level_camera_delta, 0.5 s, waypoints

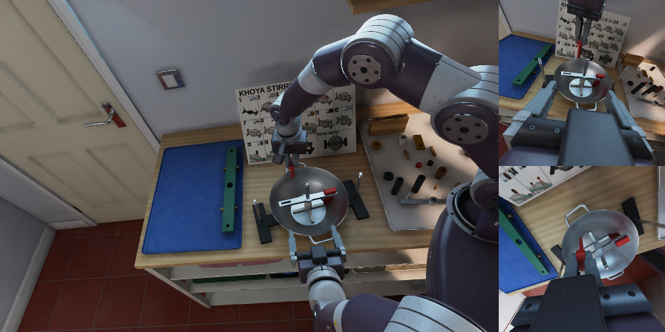R 2 721 523, 0 100 0, 98 0 -19, 15. L 34 709 283, -5 40 91, 100 0 5, 94. Base. Camera 937, -14 80 58, 98 18 0

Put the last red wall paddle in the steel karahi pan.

R485499460500566500485 L500500500 B500500500
